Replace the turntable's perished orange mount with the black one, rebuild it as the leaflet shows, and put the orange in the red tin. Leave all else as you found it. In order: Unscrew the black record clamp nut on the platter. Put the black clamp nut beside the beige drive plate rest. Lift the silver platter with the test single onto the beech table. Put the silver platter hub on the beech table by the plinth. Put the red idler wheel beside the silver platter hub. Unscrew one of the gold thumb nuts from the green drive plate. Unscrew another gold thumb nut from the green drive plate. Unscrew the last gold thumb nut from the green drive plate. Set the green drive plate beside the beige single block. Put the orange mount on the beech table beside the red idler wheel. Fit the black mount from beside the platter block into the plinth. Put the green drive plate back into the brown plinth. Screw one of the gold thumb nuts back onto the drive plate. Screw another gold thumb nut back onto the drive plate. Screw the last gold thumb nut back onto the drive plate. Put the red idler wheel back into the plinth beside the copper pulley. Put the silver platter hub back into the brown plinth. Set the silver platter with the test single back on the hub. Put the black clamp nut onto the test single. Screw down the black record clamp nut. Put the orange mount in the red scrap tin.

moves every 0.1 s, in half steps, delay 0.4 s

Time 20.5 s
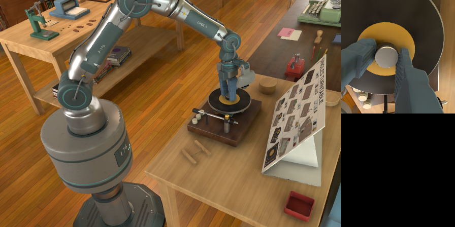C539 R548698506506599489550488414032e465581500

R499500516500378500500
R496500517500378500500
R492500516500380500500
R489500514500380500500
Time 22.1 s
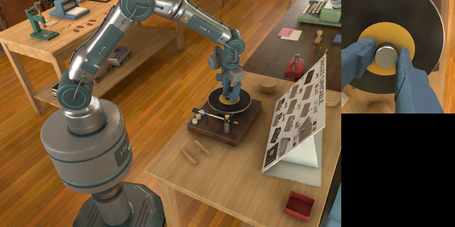C539 R543698514493599510441488580032e467583497

R503500482500378500500
R507500483500378500500
R510500487500378500500
R513500489500378500500
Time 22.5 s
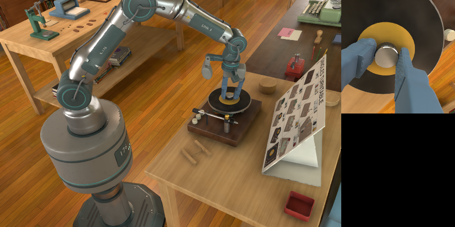C539 R541698510488599500401488504032e468584498

R515502492499378498500
R514502497499386498514
R510500497500428500505
R500500496500482500511
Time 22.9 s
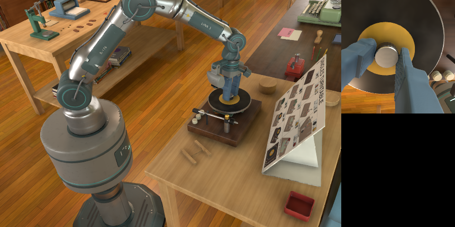C539 R542698507492599491434488425032e468583499

R490498498500544498500
R482494498500594498500
R478494502500616500500
R480496509500620500500
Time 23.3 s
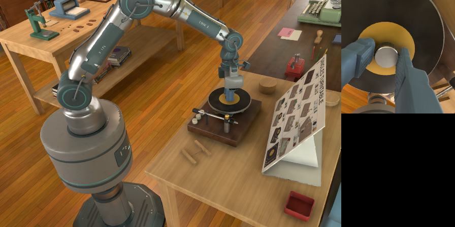C539 R545698505500599488503488401040e466582500

R483498515500620500500
R485498516501620501500
R490498518502620501500
R495496517500620500500
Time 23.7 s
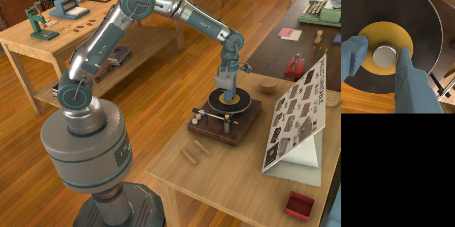C539 R543698506494599490450488414043e467582499

R501496520500620500500
R503496520502620500500
R509498516502620499500
R512496514502620499500
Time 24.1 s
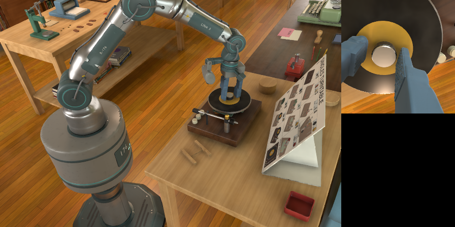C539 R540698509488599498402488485043e468583499

R517498509500620500500
R518498505500620500500
R519498501501620498500
R519496497500620498500
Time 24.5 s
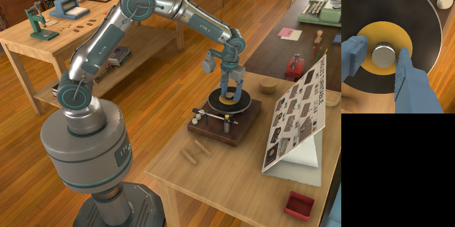C539 R541698514491599508427488568043e467583498

R518496493500618498500
R515496489499618498500
R512496484501620497500
R509496481501620499500
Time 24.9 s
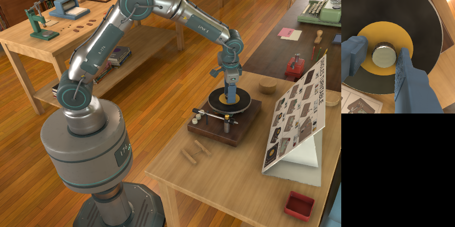C539 R546698515502599511518488598043e466581497

R505498479500620500500
R502498479498620499500
R496498477498620498500
R491498476500620498503
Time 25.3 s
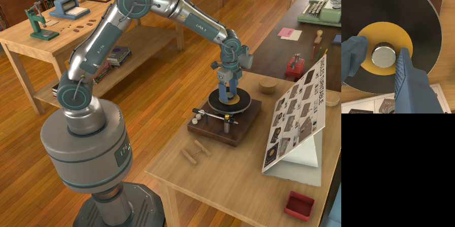C539 R550698513510599507581488557043e465580498

R486498479500620500500
R485498485500614500494
R488498492499572499500
R491498498498526499481
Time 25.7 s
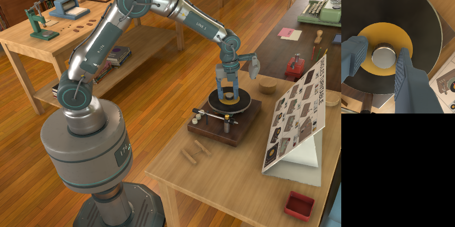C539 R550698508511599495592488462043e465580499

R493498503
hold
R497498501
hold
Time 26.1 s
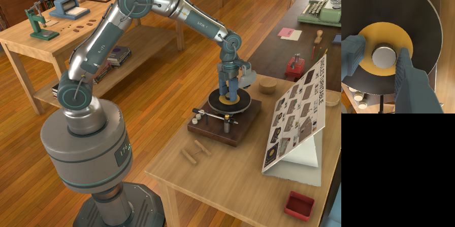C539 R548698506507599490551488415044e465581499

R497498501502500501490
hold
hold
R503498506500450500500
R507496511500400500500
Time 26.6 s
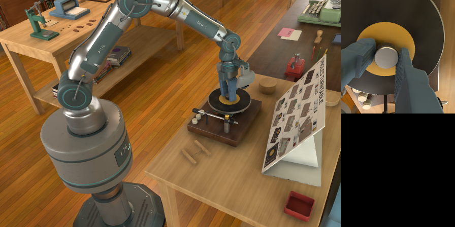C539 R548698506507599489550487414033e465581500

R508496516500380500500
R504496517500380500500
R500496518500380500500
R496496517500378500500
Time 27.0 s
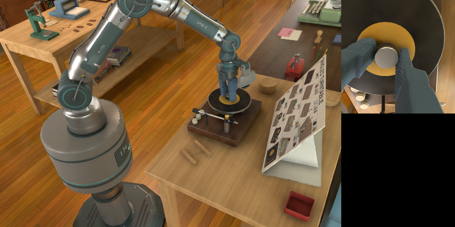C539 R548698506508599490561487422032e465581500

R490496516500378502500
R487496516500378502500
R483496512500380500500
R480496510502380501500
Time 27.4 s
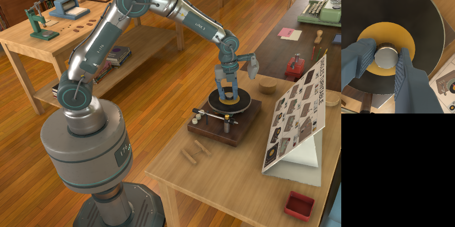C539 R550698510513599499599487497032e464580498

R478496505501378502500
R479496502501378502500
R479496497501380502500
R478496495500380500500
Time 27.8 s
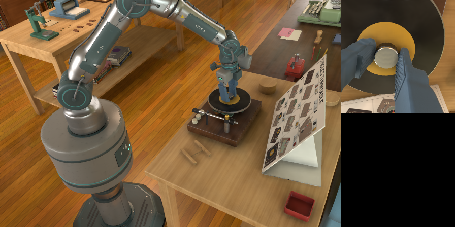C539 R548698514508599510555488582032e465580497

R482496490500380500500
R484496486499380502500
R488496483499380502500
R490496482500380500500
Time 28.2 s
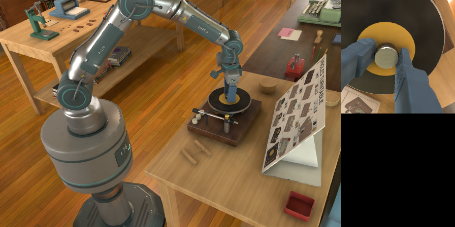C539 R545698514498599512481488597032e466582497

R494496480500380500500
R499498482500380500500
R503498482498380500500
R507498483498382500500
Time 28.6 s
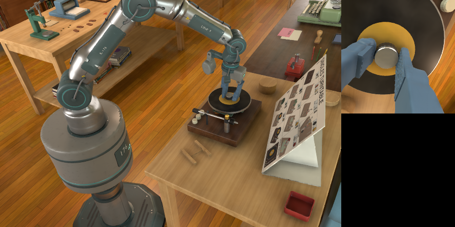C539 R541698512489599504407488536032e468584498

R511498485500382500500
R514498488500380500500
R515498492499380498500
R515498494499388498515
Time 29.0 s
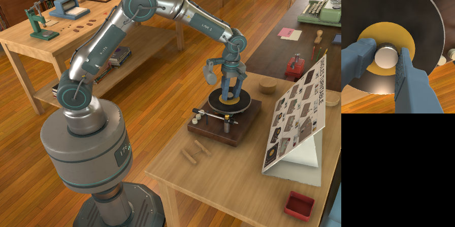C539 R541698508489599495409488460032e468584499

R510496497499430498505
R500496498500482498509
R488496498500546500500
R480496497500596500500
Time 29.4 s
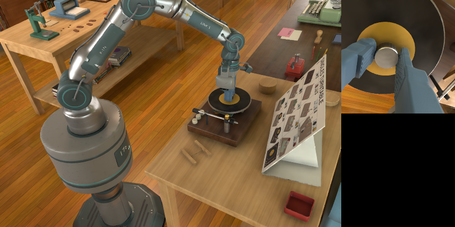C539 R544698506496599488474488404032e467583500

R480496502500616500500
R480496509500620500500
R482498513500620500500
R485498516500620500500
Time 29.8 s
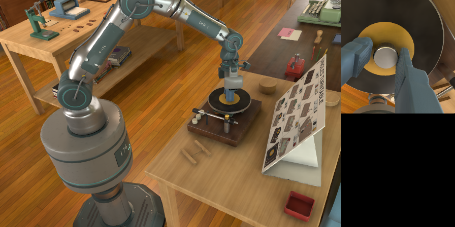C539 R545698505499599488490488401038e466582500

R492498519500620500500
R495496519502620501500
R499496518502620500500
R503496518500620500500
